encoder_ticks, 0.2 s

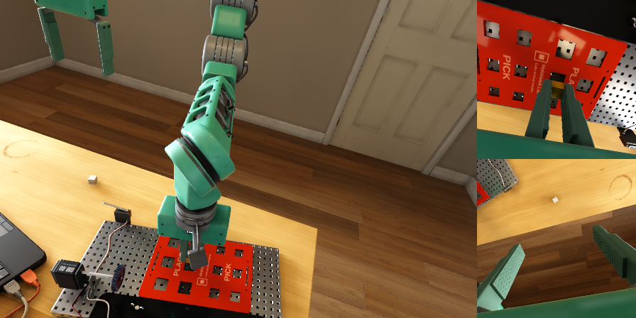R joints -42 -29 94 53 106 164 147, 325 53 296, 0 0 -100, 0 -100 0, 104. L joints 16 -3 37 59 143 114 139, 473 371 35, 0 0 -100, 22 -97 0, 15. Torso joints 407. Base. Camera 757 480 516, -78 -16 -60, -31 94 15
1574,1723,3118,2646,3251,3913,3725,104,2229,2016,2467,2719,3670,3343,3635,15,407,0,0,2048

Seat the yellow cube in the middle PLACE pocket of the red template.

1575,1723,3118,2646,3251,3913,3725,104,2229,2021,2456,2715,3680,3325,3644,10,407,0,0,2048
